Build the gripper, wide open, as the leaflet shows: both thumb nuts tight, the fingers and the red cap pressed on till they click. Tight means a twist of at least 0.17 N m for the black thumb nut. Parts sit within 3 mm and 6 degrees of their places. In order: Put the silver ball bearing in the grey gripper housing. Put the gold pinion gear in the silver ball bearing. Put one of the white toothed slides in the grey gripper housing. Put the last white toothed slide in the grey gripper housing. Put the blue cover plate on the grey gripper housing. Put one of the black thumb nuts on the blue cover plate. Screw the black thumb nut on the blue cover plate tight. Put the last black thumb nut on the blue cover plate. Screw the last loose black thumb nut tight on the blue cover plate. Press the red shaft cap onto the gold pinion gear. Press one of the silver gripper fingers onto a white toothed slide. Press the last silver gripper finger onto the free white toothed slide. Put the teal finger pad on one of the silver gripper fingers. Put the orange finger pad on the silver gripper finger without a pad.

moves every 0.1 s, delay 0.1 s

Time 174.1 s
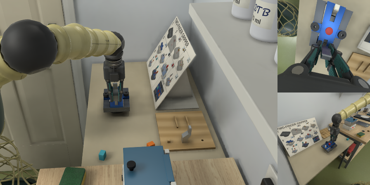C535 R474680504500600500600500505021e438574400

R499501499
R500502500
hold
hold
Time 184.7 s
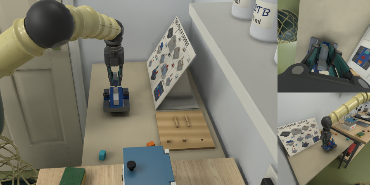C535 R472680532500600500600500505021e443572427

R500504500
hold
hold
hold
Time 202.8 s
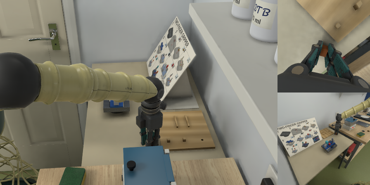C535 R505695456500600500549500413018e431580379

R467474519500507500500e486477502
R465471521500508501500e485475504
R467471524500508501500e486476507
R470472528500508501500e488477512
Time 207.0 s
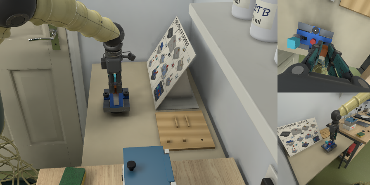C535 R474672508500600500505500400018e426553416

R500500500500500500511
hold
hold
R500500501
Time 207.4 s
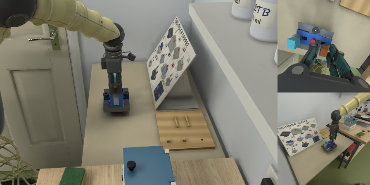C535 R474673507500600500505500400029e426553416

hold
hold
hold
R499490500
R499478499500500500540
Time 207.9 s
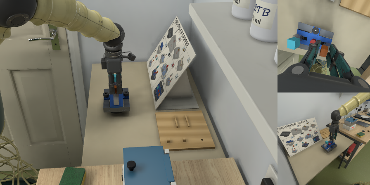C535 R474673508500600500505500400030e426553416

R494468496500500500540e486490488
R489463494500500500540e482488483
R487462492500500500540e480487482
R486466491500500500539e480488484
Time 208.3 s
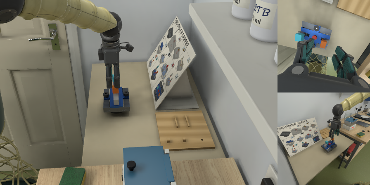C535 R472660506500600500505500400073e420549411

R488474493e484491487
R492482496e490495493
R497491499
R499497500
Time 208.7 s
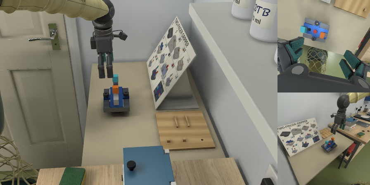C535 R466647503501600501505501400112e412545405

hold
hold
hold
hold
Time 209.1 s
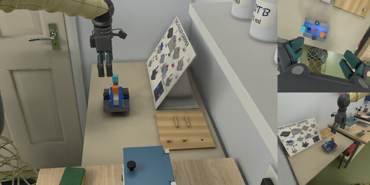C535 R466647503500600500505500400112e412545405

hold
hold
hold
hold
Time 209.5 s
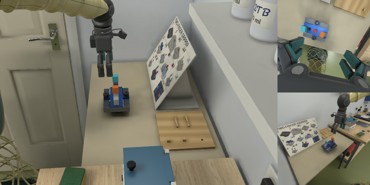C535 R466647503500600500505500400112e412545405

done
